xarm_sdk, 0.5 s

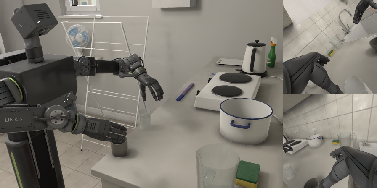R 458 -70 168, -12 78 -61, 99 13 -2, 81, tips 13 -10 103, 18 89 104, 3 90 105, -11 90 102, -24 88 86. L 443 244 149, 29 -13 -95, -86 40 -32, 81, tips 13 10 103, 18 -89 104, 3 -90 105, -11 -90 102, -24 -88 86. Camera 930 -656 586, -47 80 -37, 87 49 -5
right.set_servo_cartesian([457.7, -70.3, 168.2, -178.5, -52.3, 96.5])
right.set_gripper_position(850)
right.move_thumb(12.6, -10.4, 103.3)
right.move_index(17.7, 89.0, 104.3)
right.move_middle(3.3, 89.6, 105.3)
right.move_ring(-10.5, 89.9, 102.2)
right.move_little(-23.6, 87.9, 85.8)
left.set_servo_cartesian([443.0, 243.7, 149.2, -161.4, 0.2, -114.7])
left.set_gripper_position(850)
left.move_thumb(12.7, 10.4, 103.3)
left.move_index(17.7, -89.0, 104.3)
left.move_middle(3.4, -89.5, 105.2)
left.move_ring(-10.5, -90.1, 102.1)
left.move_little(-23.7, -87.9, 85.7)

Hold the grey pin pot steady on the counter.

right.set_servo_cartesian([430.9, -62.2, 106.2, -179.7, -67.6, 99.7])
right.move_thumb(12.5, -10.3, 103.3)
left.set_servo_cartesian([413.1, 231.3, 112.3, -179.6, -0.2, -120.2])
